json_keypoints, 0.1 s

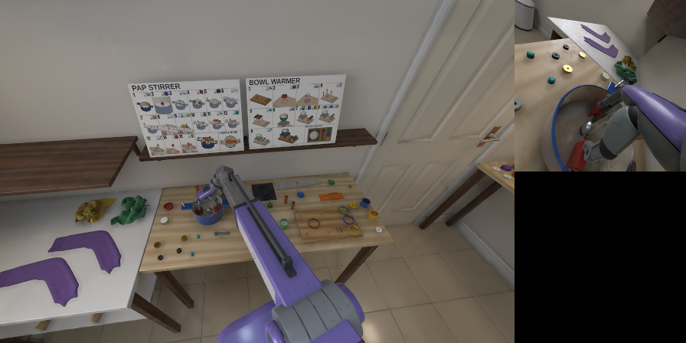R 700 102 64, 0 1 -100, 28 96 1, 67, tips 15 8 122, 24 89 123, 6 91 122, -8 32 78, -18 32 70. Base. Camera 30 136 893, 66 -31 -69, -43 -90 0
{"arm": {"points": [699.3, 101.2, 183.7, 687.6, 60.0, 63.4, 711.7, 144.1, 64.0], "thumb": [14.7, 7.6, 121.5], "index": [23.8, 89.3, 122.8], "middle": [6.2, 90.9, 122.5], "ring": [-8.3, 31.6, 78.3], "little": [-17.8, 32.4, 70.1]}, "base": [0.0, 0.0, 0.000]}

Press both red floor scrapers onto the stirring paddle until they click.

{"arm": {"points": [697.9, 98.6, 178.2, 685.6, 56.0, 58.2, 709.9, 141.1, 58.2], "thumb": [15.3, 5.8, 121.8], "index": [24.1, 89.5, 122.5], "middle": [6.4, 89.0, 123.0], "ring": [-8.4, 31.5, 78.0], "little": [-17.6, 32.7, 70.8]}, "base": [0.1, 0.0, 0.000]}
